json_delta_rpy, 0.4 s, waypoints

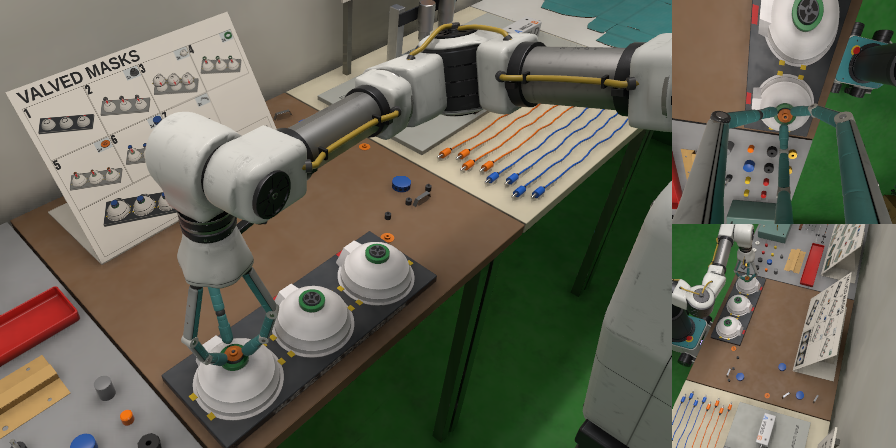R 438 159 84, -3 2 -100, -94 33 4, 24, tips 0 -18 200, 16 9 199, -16 9 199. Base. Camera 11 396 719, 53 -53 -67, -71 -71 0

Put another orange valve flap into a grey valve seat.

{"arm": {"position": {"x": 10.0, "y": -22.4, "z": 19.9}, "thumb": {"thumb_x": 0.0, "thumb_y": -0.3, "thumb_z": 0.1}, "index": {"index_x": -0.1, "index_y": 0.6, "index_z": 0.2}, "middle": {"middle_x": -0.4, "middle_y": -0.1, "middle_z": -0.2}}, "base": {"forward": 0.0, "left": -0.1, "turn_left": 0.0}}
